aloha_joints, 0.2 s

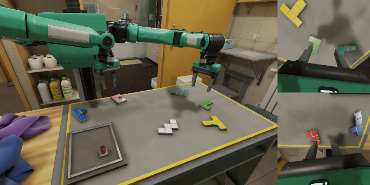R joints 103 2 -101 107 -81 77 -90, 405 114 129, 0 0 -100, 23 -97 0, 40. L joints 66 74 -61 93 84 -96 -49, 548 544 121, -1 0 -100, -91 -41 1, 68. Torso joints 657. Camera 1032 50 427, -83 29 -48, 33 95 1
[1.147, 1.299, -1.057, 1.630, 1.469, -1.684, -0.850, 0.62, 1.791, 0.035, -1.756, 1.870, -1.412, 1.342, -1.578, 0.36, 0.657]

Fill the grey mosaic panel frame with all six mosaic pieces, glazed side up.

[1.115, 1.241, -1.076, 1.522, 1.423, -1.623, -1.063, 0.62, 1.730, -0.044, -1.799, 1.851, -1.480, 1.297, -1.563, 0.36, 0.657]
